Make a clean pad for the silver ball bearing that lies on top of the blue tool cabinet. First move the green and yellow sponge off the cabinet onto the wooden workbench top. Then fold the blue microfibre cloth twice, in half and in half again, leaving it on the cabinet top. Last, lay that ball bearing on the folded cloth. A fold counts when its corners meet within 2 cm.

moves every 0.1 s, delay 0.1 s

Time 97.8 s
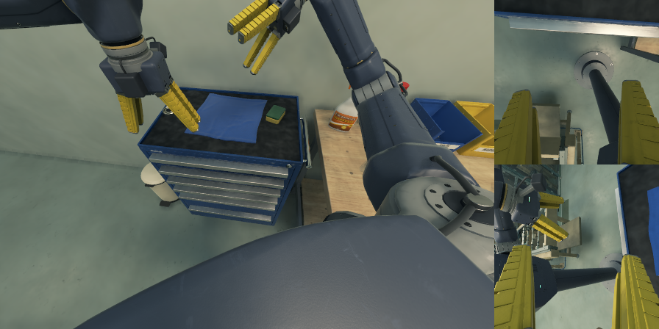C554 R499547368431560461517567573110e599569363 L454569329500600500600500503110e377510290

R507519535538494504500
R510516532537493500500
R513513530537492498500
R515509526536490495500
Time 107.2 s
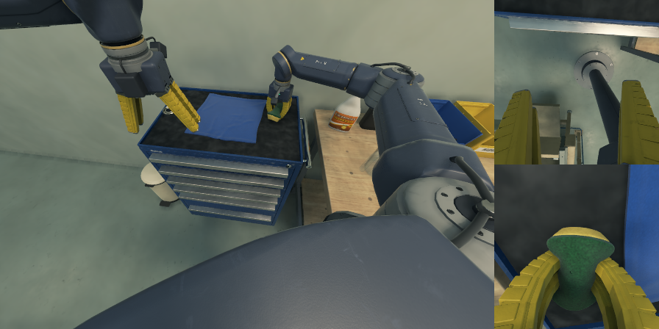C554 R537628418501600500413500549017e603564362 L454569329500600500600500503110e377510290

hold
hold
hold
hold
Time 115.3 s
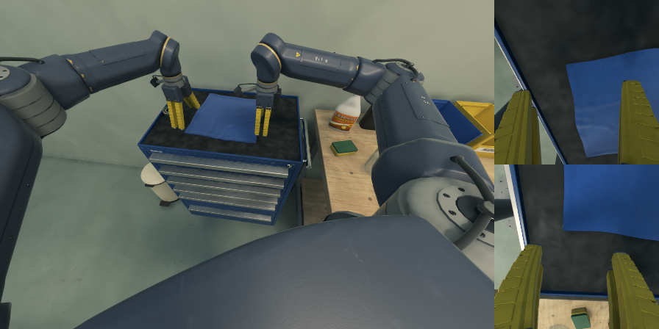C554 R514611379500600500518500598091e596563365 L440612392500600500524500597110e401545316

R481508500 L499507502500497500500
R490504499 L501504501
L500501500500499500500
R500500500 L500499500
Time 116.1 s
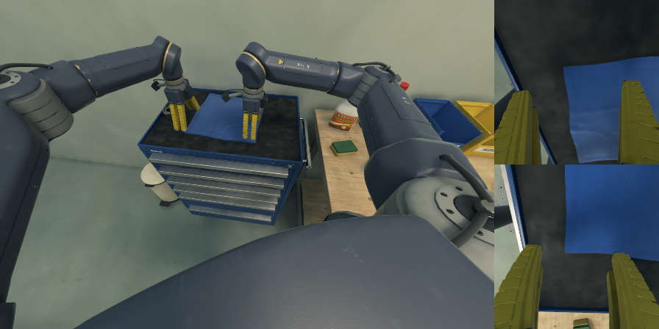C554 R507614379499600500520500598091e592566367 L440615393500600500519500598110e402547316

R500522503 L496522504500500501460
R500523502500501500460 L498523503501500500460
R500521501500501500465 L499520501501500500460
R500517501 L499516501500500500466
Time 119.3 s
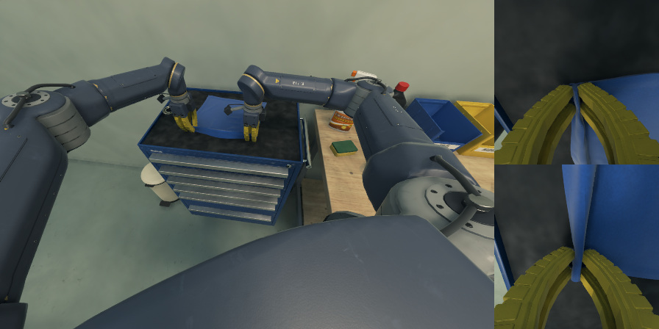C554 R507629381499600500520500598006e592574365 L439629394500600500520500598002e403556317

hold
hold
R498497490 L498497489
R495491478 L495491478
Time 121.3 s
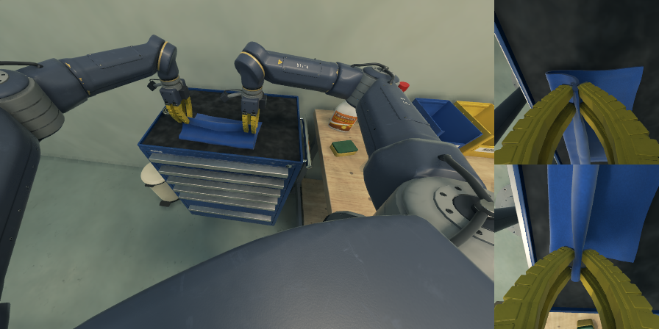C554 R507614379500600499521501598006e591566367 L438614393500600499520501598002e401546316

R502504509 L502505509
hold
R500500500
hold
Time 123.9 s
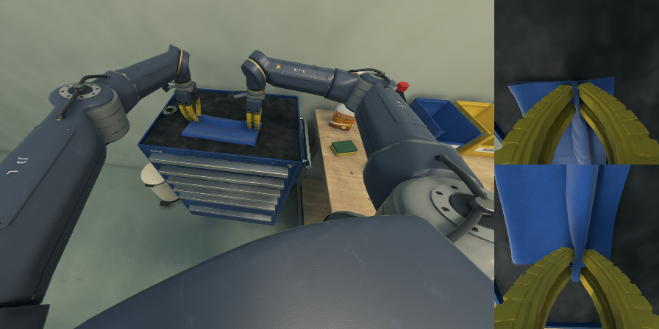C554 R510624394499600500521500598006e591569366 L441624407500600500520500598002e423555323

hold
R500503500502500499540 L500502500502500499540
R500505500504500499540 L500504500504500499540
R500503499505500499540 L499503500505500499540
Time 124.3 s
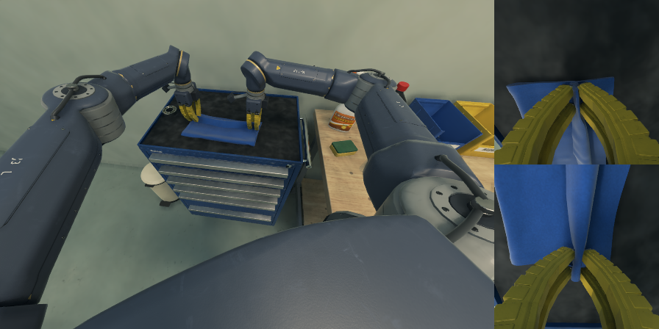C554 R510625394500600503520497598012e592570366 L441625407500600503520497598008e419555322

R501500501506500499540 L500500501506500498540
R501498505507500499535 L501498504507500498540
R501498510507500499500 L501497509507500498500
R504498516506500498500 L503497516506500498500
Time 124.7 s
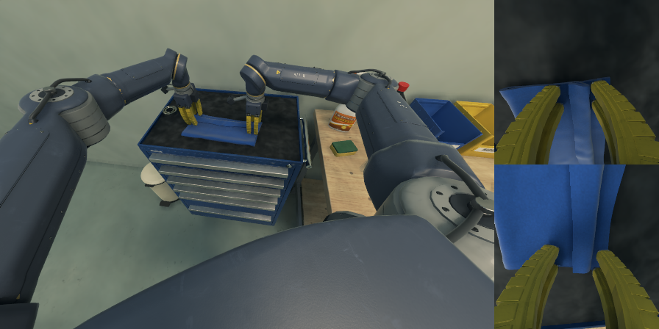C554 R510624396502599512520487597061e592569366 L442624409502599513520487597046e412555320

R505499521505500498500 L505498521505500499500
R505499524504500499500 L507498524505500499500
R507499526 L507498526507500498500
R507498527 L506496526509500498500
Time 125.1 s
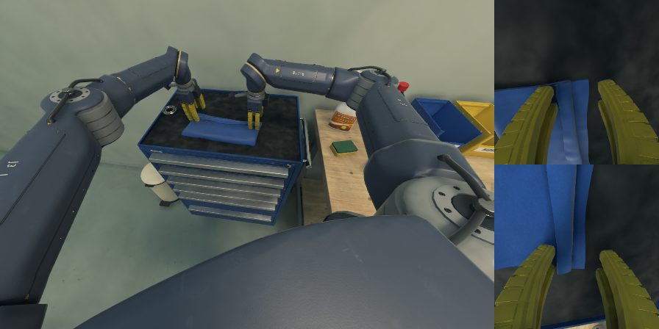C554 R512624406504598518520482596061e591567367 L444623419505598521520478596060e422557323

R507497526 L505494524511500498500
R506492522 L505488521510500499500
R505486518499502501500 L502483516508500499500
R503483508499508501500 L499476505
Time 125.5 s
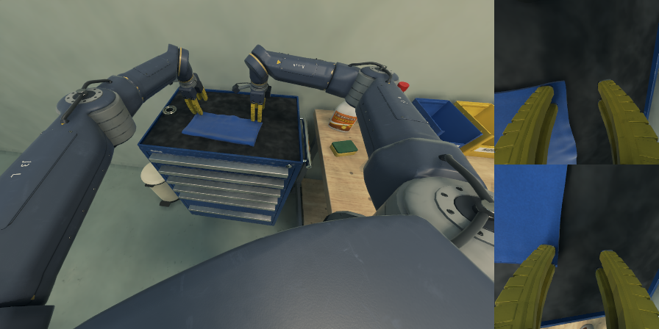C554 R515620416503599517521483596061e590565367 L446618428507594534519466592060e425557323

R500482499499515502500 L494470493502500500500
R497480493499522502500e497497502 L489463482e458479489
R498480490498526502500 L484462475
R496484487498527502500 L478466468497500500500
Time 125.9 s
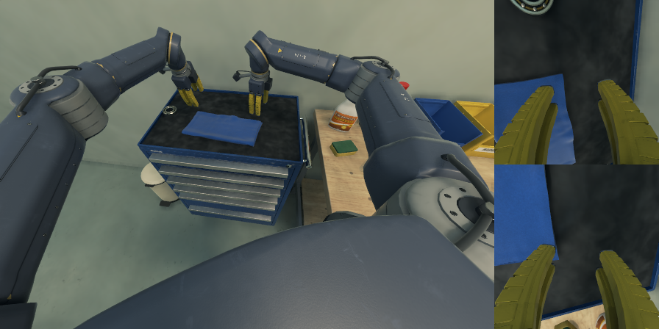C554 R515612414505599513550486586061e589562368 L442603421506593536519464591060e409548319

R496489485498526503500 L474473462494500500500
R496494486498526503500 L471483459492500501500
R496497488498527502500 L469490457491500501500
R496499488497527502500e498500501 L469493457491501501500
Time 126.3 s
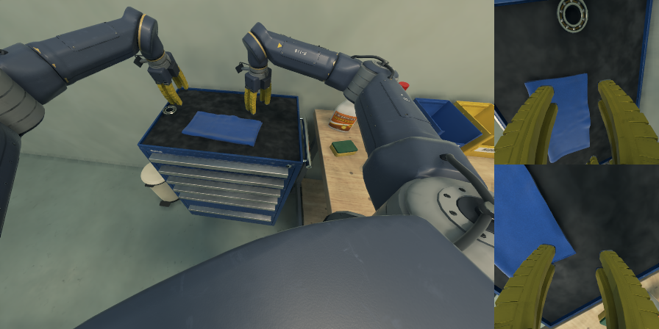C554 R513608408505599509580491559061e588563368 L430595404505596527519472594060e390539310

R496501487497526503500 L468493457492501501500
R497502486498526503500 L468493457492500501500
R496504485498526502500e502504499 L468494457492500501500
R497505485498526502500e502504499 L469494457492500501500
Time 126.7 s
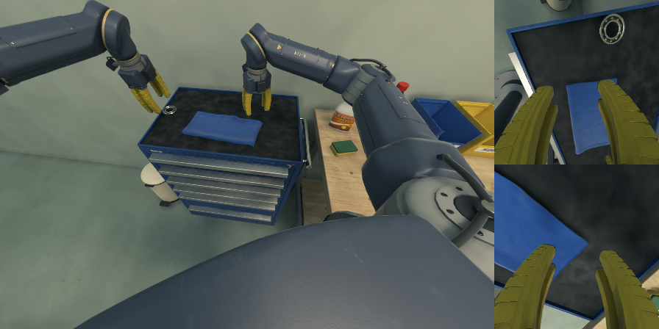C554 R511609402503600504597496523061e588565368 L416592386503598518520482596060e375534298

R497505486498526503500 L469494457492500501500
R497505487498523503500 L470494457492500502500
R497504489498519502500e502507498 L471495458492500502500
R498502492499514501500e502500499 L473496463492500501500
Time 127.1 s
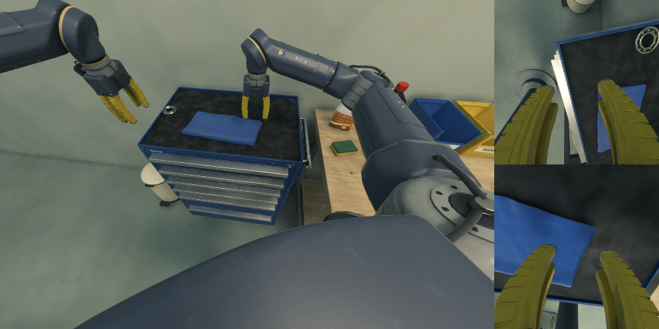C554 R510611396500600501599500489061e590569367 L403589367501600508521492598060e364529285

R499502494499510501500e502500499 L477497469493500501500
R500501497499505501500 L483497477495500501500
L488498483496500500500
R500500500 L493499491
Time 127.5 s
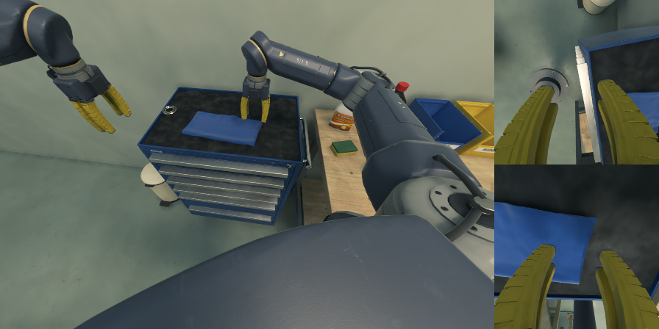C554 R510612394499600500598501479061e590569367 L395588356500600501521499598060e359526277

hold
hold
hold
R497506497500501499479 L500500500
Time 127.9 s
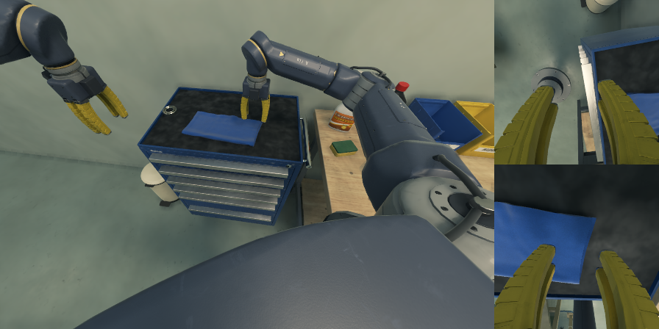C554 R510612394499600500598501479061e590569367 L395588355500600500521500598060e358526277

R495513494
R494518492500502500500
R493519492500502500500
R494519493
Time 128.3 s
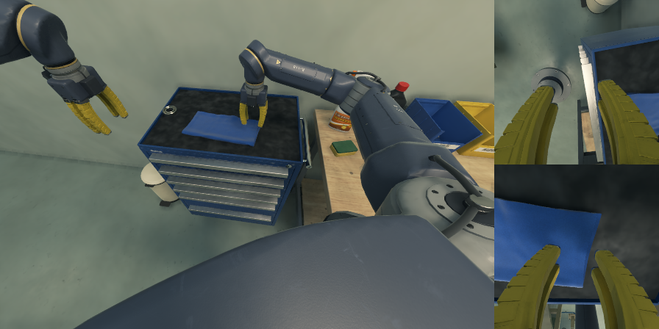C554 R507619391500600500597500477041e589574366 L395588356500600500521500598060e358526277

R496517496500501500500
R499515498
R500512499
R500509500
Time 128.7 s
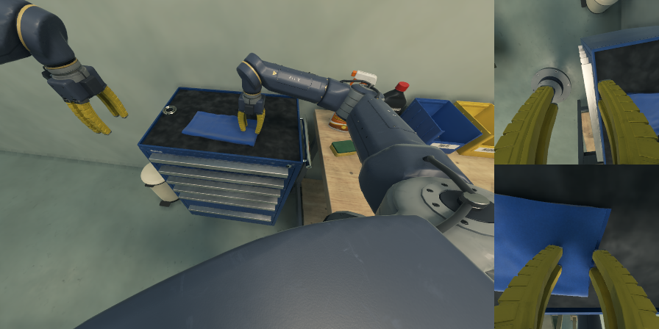C554 R506625390500600500597500476041e588578366 L395588356500600500521500598060e358526277

R500506500
hold
hold
hold
R500501500
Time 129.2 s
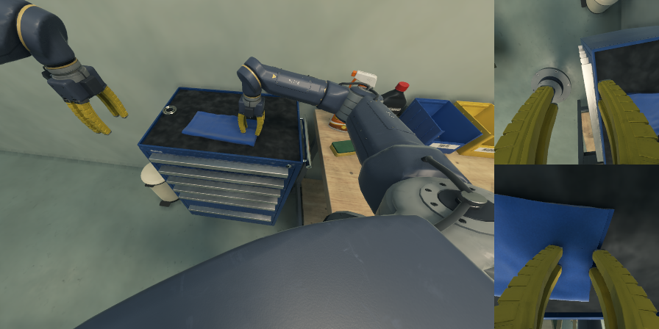C554 R506627390500600500597500476041e588579365 L395588356500600500521500598060e358526277

hold
R500502500
hold
R500502500
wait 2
R500502500500500499490
R500503500500500499490
R500503500500500500490
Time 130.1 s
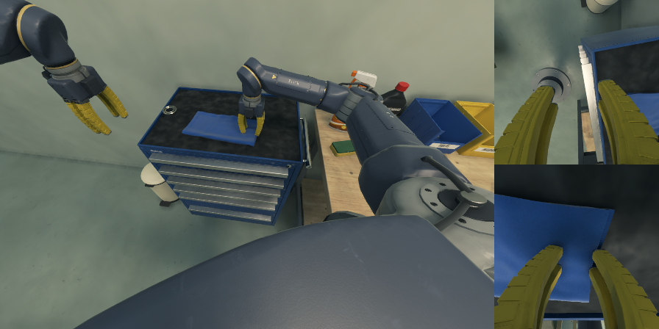C554 R506627390500600500597500476041e588579365 L395588356500600500521500598060e358526277

R500504500
R500504500500500500490
R501504500500500500490
R501503500500500499490
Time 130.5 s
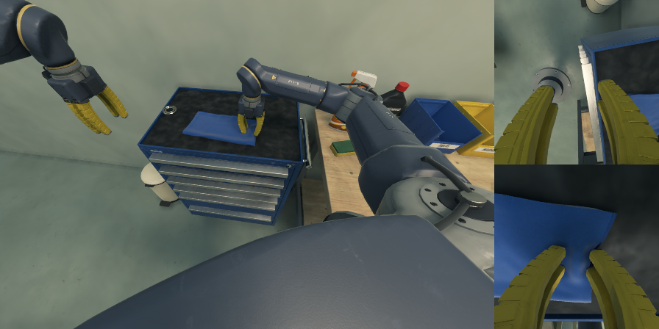C554 R506627390500600500597500476032e588579365 L395588356500600500521500598060e358526277

R501503499499500499490
R500502499499500500490
R501502500500500500490
R501502500500500499492
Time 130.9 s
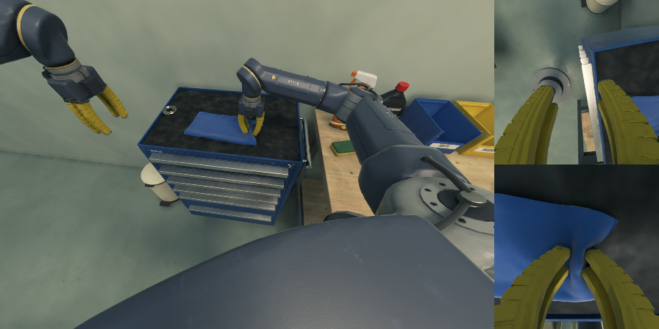C554 R506628390500600500597500476014e588579365 L395588356500600500521500598060e358526277

R500502500500500499493
R500502500500500500495
hold
hold
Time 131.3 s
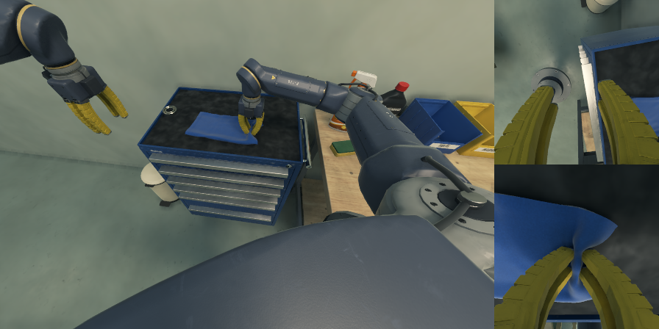C554 R506628390500600500597500476007e588579365 L395588356500600500521500598060e358526277

R494492501
R488482502
R480473504
R476469506
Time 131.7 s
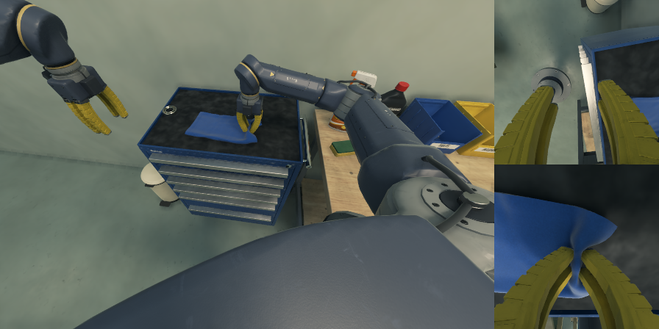C554 R503623391500600500597500476007e583575368 L395588355500600500521500598060e359526277

R470469508
R466473508e465474511
R461481509e462477509
R459489511e458487507
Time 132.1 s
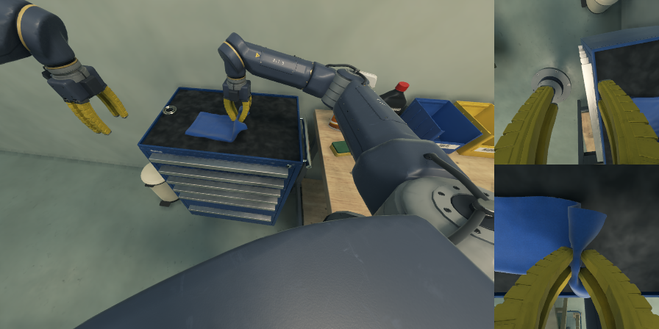C554 R489610394501600500597499476007e568565372 L395588356500600500521500598060e359526277

R459500511
R461507511
R465510509
R470510507
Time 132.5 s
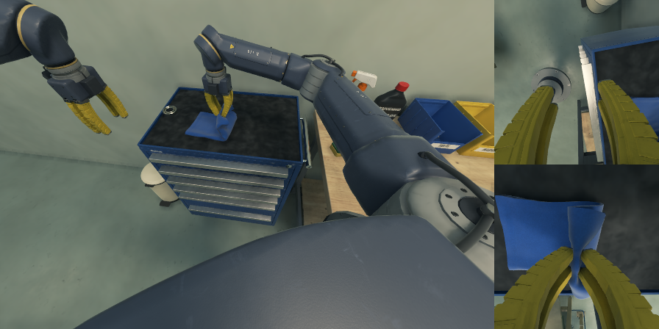C554 R471610399501600499597499476007e550564373 L395588356500600500521500598060e359526277

R478510505
R486508505
R493505503
hold
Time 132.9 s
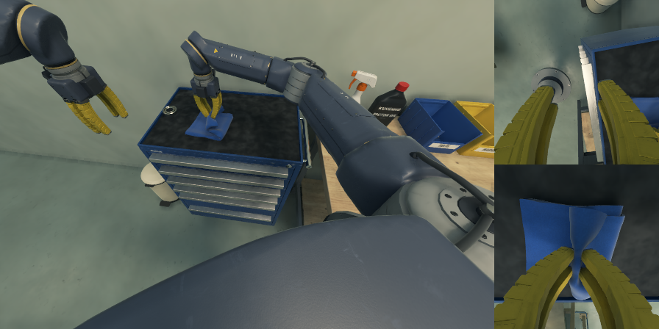C554 R463614401500600500597500476007e543566372 L395588355500600500521500598060e359526277

hold
hold
R500500500
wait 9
R499501500
R492503501
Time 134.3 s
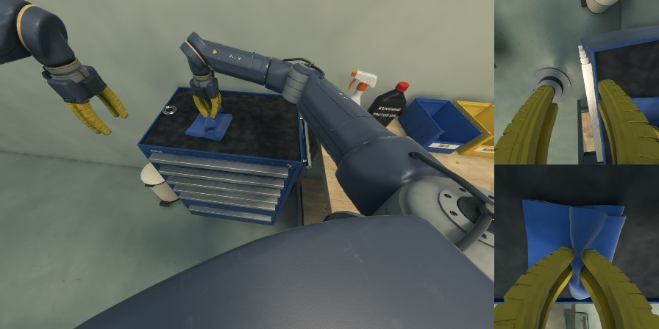C554 R463614401500600500597500476007e543566372 L395588355500600500521500598060e358526277

R485507502
R482512502
R485514502
R491513502e490503498
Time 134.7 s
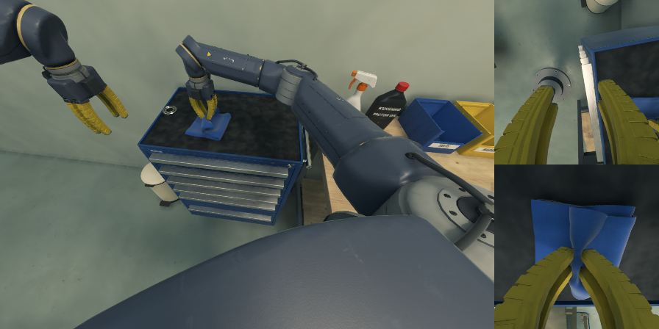C554 R456618402501600500597499476007e536568371 L395588355500600500521500598060e359526277

R496510502e496499499
hold
R500501500
hold
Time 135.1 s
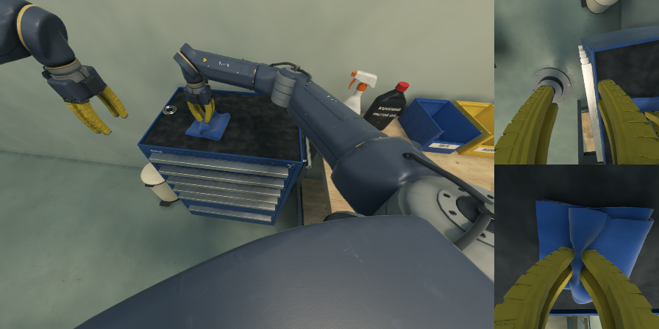C554 R455622402500600500597500476007e535568371 L395588356500600500521500598060e358526277

hold
R500501500500500502540
R500502500501500504540
R500501500502500505540
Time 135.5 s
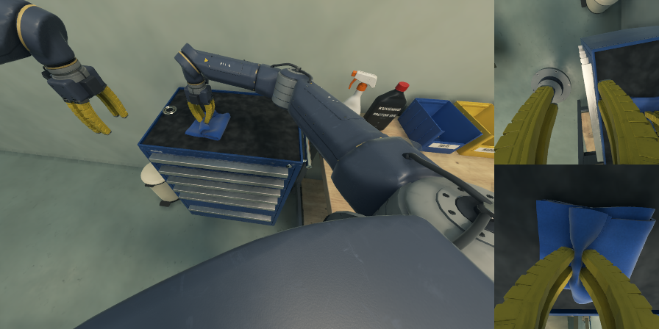C554 R455622402497600501597503476007e537569371 L395588355500600500521500598060e358526277

R499500499502500506540
R496499501501500507540
R492498504501500507539
R484498505501500506500
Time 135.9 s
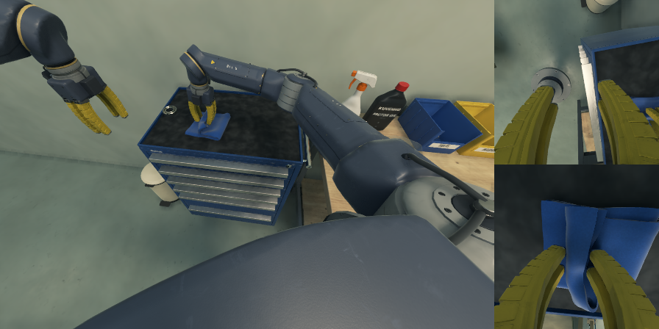C554 R453621403488599503596513476046e540573371 L395588355500600500521500598060e358526277

R477499504501500504500
R473499505501500503500
R472499507501500503500
R472499507501500502500
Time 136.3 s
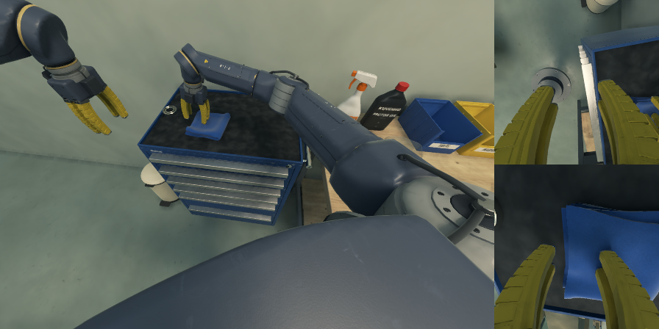C554 R442621405483598504596518477060e531573369 L395588356500600500521500598060e358526277

R472497507
R473492506501500499500
R477488506
R486491504501500499500
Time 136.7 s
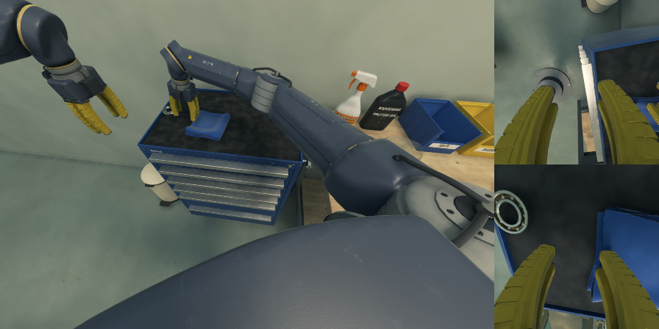C554 R430618408483598504596517477060e517568365 L395588356500600500521500598060e359526277

hold
hold
R501500500500500500500
hold
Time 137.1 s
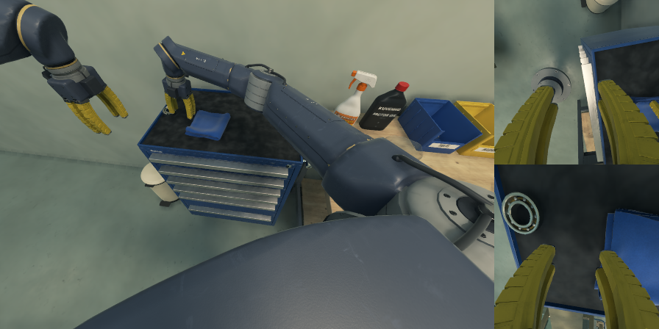C554 R429617408484599504596517477060e515567365 L395588356500600500521500598060e359526277

R500499500500499500526
R498492501504493501500
R496485502508487502500
R494480503510482503500
R491479504512479503500
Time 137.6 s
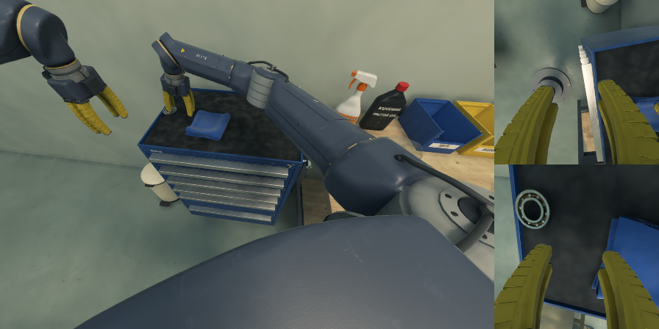C554 R428612409480597511598521496081e517564366 L395588356500600500521500598060e358526277

R488482507513477503500
R486488509512477503500
R486494511512477504500e502506500
R487498511513477504500
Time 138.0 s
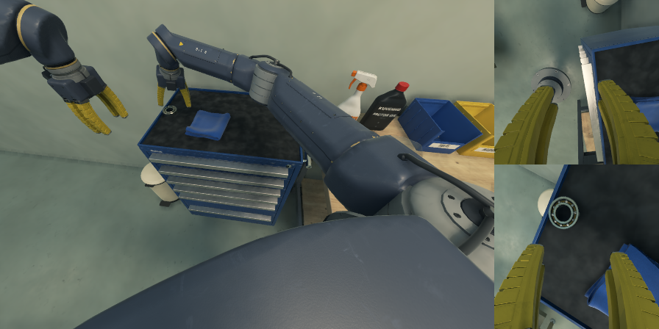C554 R422606413470593520591523534087e518563367 L395588355500600500521500598060e359526277

R486501512513477504500
R484501514513478504500
R482503515513478504500
R481504515513477504500
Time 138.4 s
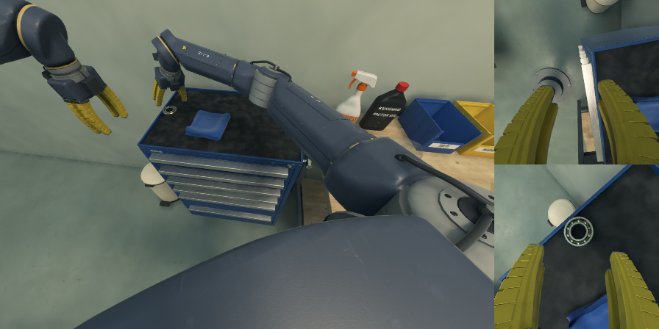C554 R415606418457587525573517567087e517566366 L395588356500600500521500598060e358526277

R480505515513477504500
R481505514512479504500
R484504513511482503500
R486504511509484503500
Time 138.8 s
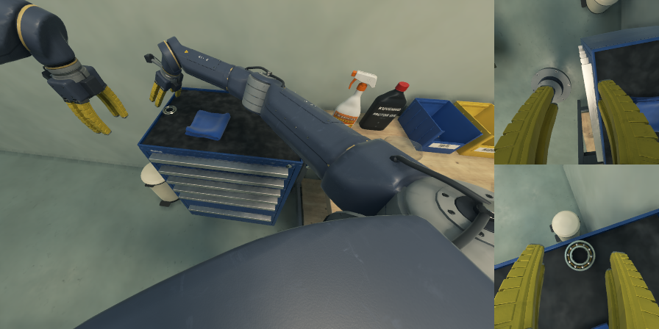C554 R407608425445580524547506588087e511568363 L395588355500600500521500598060e358526277

R489504508507487502500
R493503506505491502500
R497501503503496501500
R499501501
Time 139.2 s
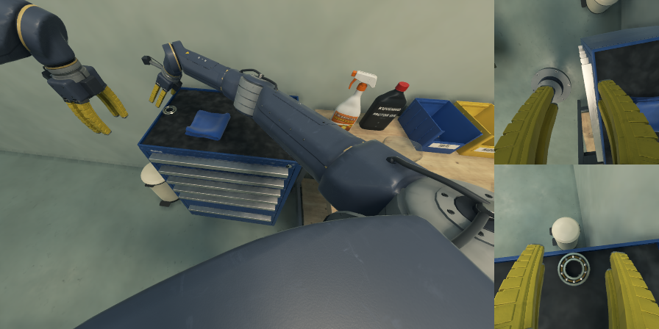C554 R404610427440577521533500594087e507569361 L395588356500600500521500598060e358526277

hold
hold
R500508500
R499517501500500501500
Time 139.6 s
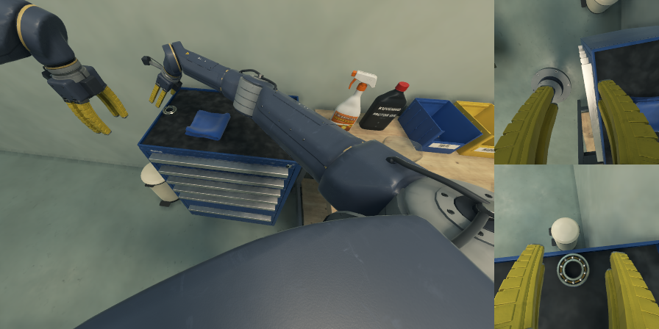C554 R404611427440577522534500594087e507569361 L395588356500600500521500598060e358526277

R499522500
R500523500
R500521500
R500518501
